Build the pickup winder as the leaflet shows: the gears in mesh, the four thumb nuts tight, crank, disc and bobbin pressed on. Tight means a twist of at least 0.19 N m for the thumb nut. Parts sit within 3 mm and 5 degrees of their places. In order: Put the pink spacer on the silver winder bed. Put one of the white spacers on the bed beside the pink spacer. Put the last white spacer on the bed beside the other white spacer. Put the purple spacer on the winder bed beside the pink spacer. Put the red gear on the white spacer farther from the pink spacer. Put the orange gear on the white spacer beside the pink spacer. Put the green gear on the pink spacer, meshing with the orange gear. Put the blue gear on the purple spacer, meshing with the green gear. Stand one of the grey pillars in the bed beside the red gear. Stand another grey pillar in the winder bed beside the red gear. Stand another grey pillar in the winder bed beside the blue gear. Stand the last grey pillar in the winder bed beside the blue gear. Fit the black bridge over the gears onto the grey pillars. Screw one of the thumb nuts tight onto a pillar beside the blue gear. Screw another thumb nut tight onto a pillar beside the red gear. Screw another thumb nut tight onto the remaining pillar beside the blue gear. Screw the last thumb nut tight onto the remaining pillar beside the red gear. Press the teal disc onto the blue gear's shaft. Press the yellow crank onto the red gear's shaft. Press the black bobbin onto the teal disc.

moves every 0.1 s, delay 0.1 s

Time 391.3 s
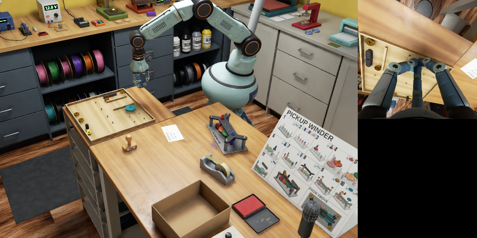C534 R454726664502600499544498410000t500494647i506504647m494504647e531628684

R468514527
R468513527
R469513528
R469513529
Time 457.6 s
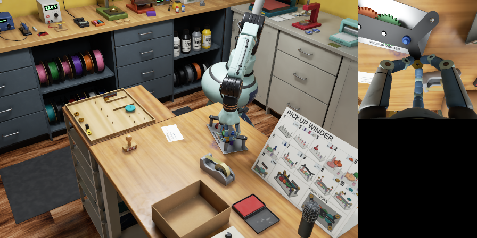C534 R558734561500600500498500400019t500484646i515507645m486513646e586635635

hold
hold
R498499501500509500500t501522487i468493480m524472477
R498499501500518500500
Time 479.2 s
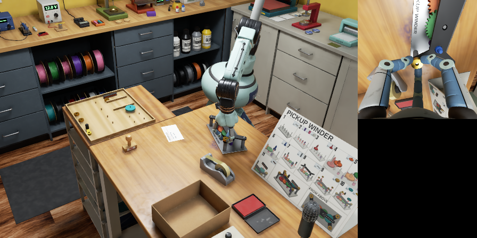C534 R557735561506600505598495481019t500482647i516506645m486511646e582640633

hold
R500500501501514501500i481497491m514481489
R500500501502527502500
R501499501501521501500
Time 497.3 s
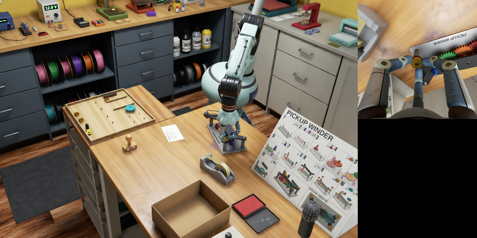C534 R557735561501600500555500584025t500478646i515513644m484513645e585636635

hold
Rt500504501i501496502m501496501
Rt500501500i501497501m500496500
Rt500507496i493493496m508492495
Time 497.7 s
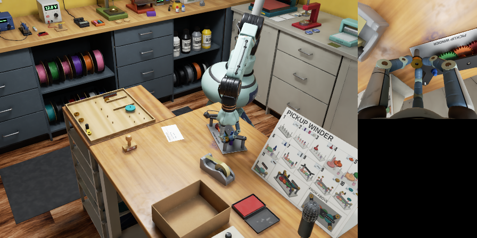C534 R557735561501600500554500584023t500479647i516510646m484511646e585636635

R500500500t500511494i487492492m513491492
Rt500513494i485491491m515491491
Rt500514494i483490490m517490490
Rt500515493i483490489m518489489
Ri482490489
Rm518488488
Rt500515492i482489488
hold
R500498500
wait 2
R500498500500508500500
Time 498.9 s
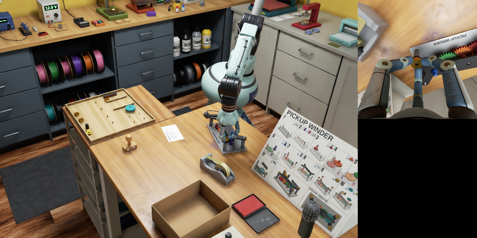C534 R557735561501600500554500584019t500481645i513510644m486511644e585636635

R500498499500516500500
R500498499500519500500
R500498500500519500500t500515493i480491488m517487489
R500498500500519500500t500517491i476491485m519484486
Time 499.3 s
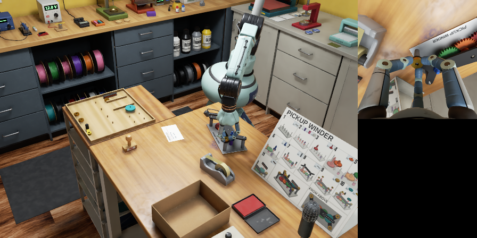C534 R557735561501600500569500572019t500481645i515508644m487512644e585636635

R500498500500520500500t500519490i472490482m521482484
R500499500500520500500t500520489i471491481m521480483
R500499500500518500500m519479483
R501498499500511500500i471494482m519477483
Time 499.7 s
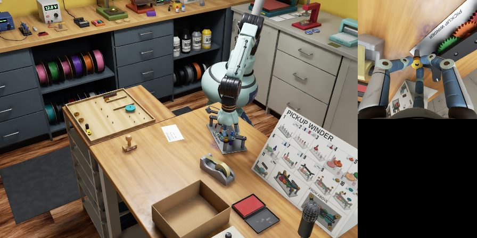C534 R557735561501600500587500550019t500482644i515505644m489514644e585636635

hold
R501498499500501500500i470497482m518475483
hold
hold
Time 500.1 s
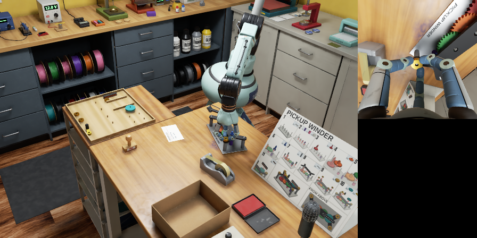C534 R557735561500600500591500541018t500482644i515505644m489515644e585635635

Rt500510495i486495492m511488492
Rt500501500i503497502m499501501
Rt500494502i509497503m497504501
hold
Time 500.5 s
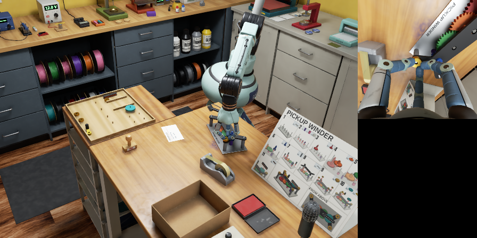C534 R558734561500600500592500540013t500486642i506513642m491512643e585635636

hold
Ri503498500
Rt500496502i503497500
Ri503496500
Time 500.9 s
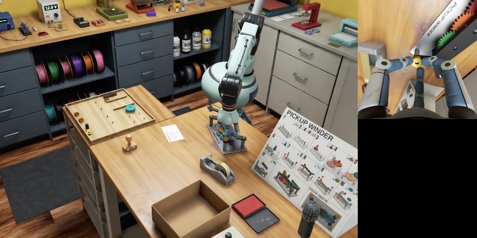C534 R557734561500600499592500540022t500481644i514511644m488516644e585635635

R500502500i503495500
Ri503494500
Rt500501500
Rt500501499i501496499
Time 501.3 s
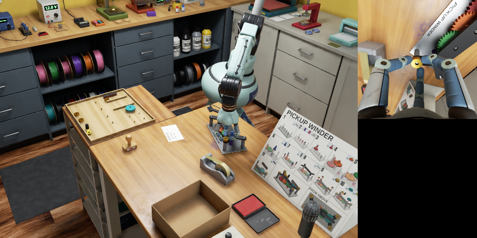C534 R557734561500600500591500540024t500479645i518506644m488516644e585635635

hold
Ri499499499
Rt500501500i498500500
hold
Ri498501500
R500501500i497501500
Ri497502500
Ri497502499
Ri497502499
Ri497502499
Rt500495500i503506500m494502500
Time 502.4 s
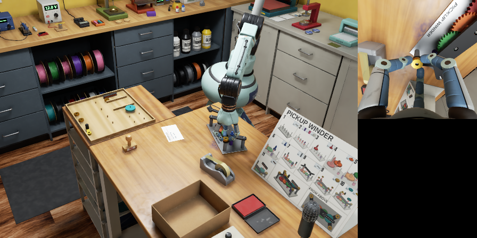C534 R557735561500600500591500541023t500480645i518505644m487516644e585636635

R500499500t500491501i505509501m490501501
R500497500t500491502i507510502m490500502
R499491500t500489501i511508502m487502501
R499483500t500493501i508504502m491501501
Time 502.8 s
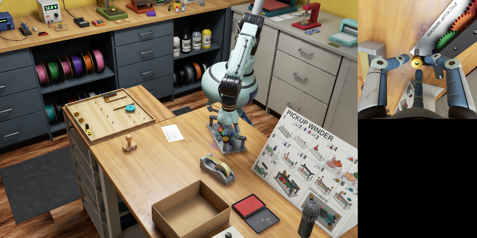C534 R557733561501600500591500541043t500469646i525516646m476517646e585635636

R499475500t500490501i511505501m488504501
R500472501t500493500
R500481500t500495500
R500493500
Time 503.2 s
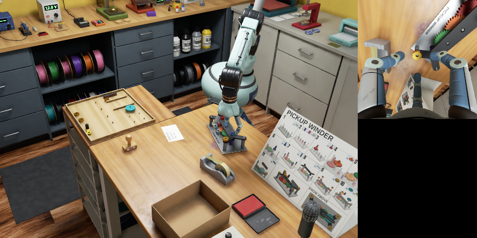C534 R557723561500600499591500541064t500460647i534520647m466520647e586631638

hold
hold
R495500503500503500500
R490499506500506500500t500501500i499499500m502499500
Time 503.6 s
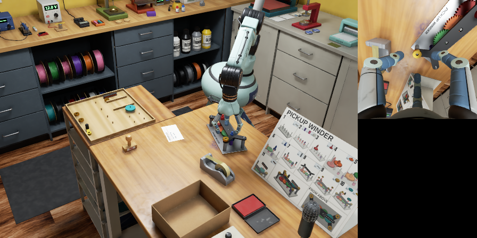C534 R557723561500600500592500540065t500460647i535521647m465520647e585631638

R485497510501510500500m501500500
R481495513501514500500m501499500
R479494514500516500500
R479494514500515500500t500501500i499499500m502499500
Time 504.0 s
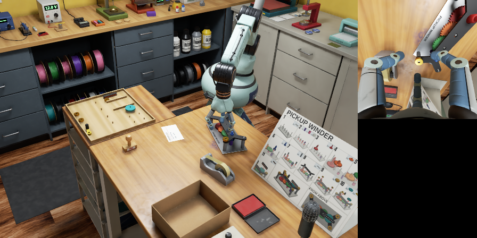C534 R550721566501600500597499524063t500460647i534520647m466520647e583629640

R478495514501515500500m501500500
R478495515501516500500m501499500
R478495515500515500500t500504499i494497499m506496498
R478496516500515500500t500505500i496498500m505497500
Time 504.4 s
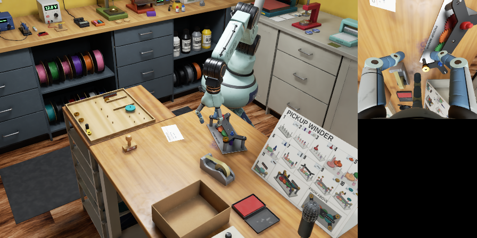C534 R539719573501600500600499498059t500462646i533519646m468519647e578626644

R477497517501515500500i496498500
R476499518501514500500t500509501i492495501m508496501
R476501518500514500500t500511500i490494500m510494500
R477501517500514500500t500512500i489494500m511494500
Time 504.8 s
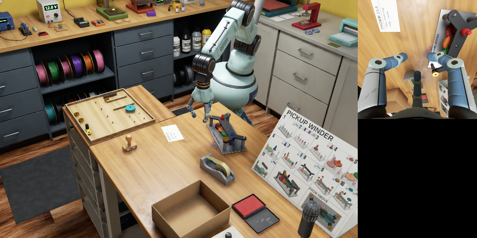C534 R530718580501600500598499478045t500469647i527515647m474515647e574624647

R478501517500514500500t500513500i489494500m511493500
R479501517500513500500t500505500i495497500m505497500
R483500514500510500500t500505500i495497500m505497500
R488500509501507500500t500506500i495497500m506497500
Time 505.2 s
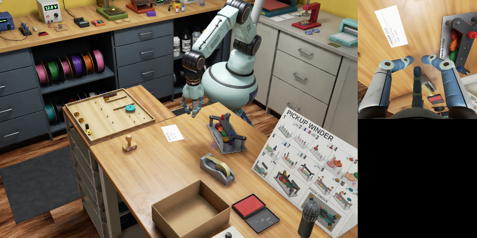C534 R520718587502600500591498459020t500482647i516509647m485509647e570623650

R494500504501504501500t500505500i495497500
Rt500506500i495497500m506497500
R500500501500500500500t500506499i495497499m506496499
Ri495497499m506496499
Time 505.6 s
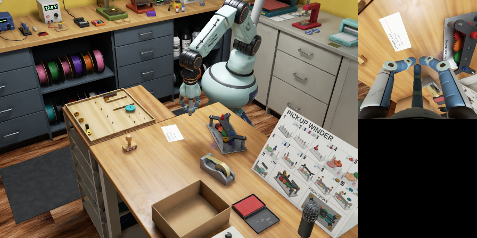C534 R518718589501600500589499455005t500490647i510506647m492505647e568623651

R500500500t500505500i495497500m505497499
Rt500504500i496498500
Rt500501500i498499499 B497503500
Rt500505497i493496496m508495496 B492508500
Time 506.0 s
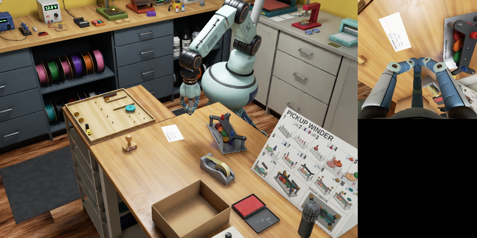C534 R518718589501600500589499455000t500492647i507504648m494504648e568623651

Rt500508496i489494494m512493493 B486514500
Rt500510495i487493492m514492491 B481520500
Rt500510495 B476524500
Ri488493492 B472528500
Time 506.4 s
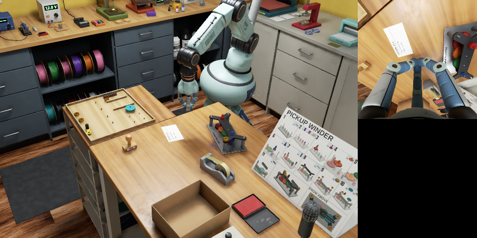C534 R515718598501600500589499455000t500493647i506503647m495503647e566623658

B469531500
B467534500
B465536500
B465536500
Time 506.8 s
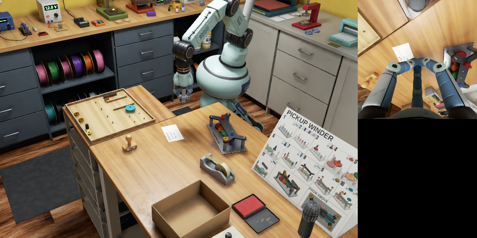C534 R510718617501600500589499455000t500493647i506503647m495503647e561623676

B465536500
B467534500
B469532500
B471529500
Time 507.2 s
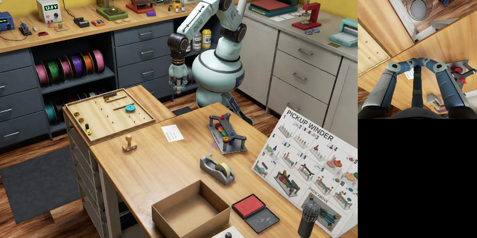C534 R504718637501600500589499455000t500493647i506503647m495503647e555623697

B475525500
B480520500
B485515500
B490510500
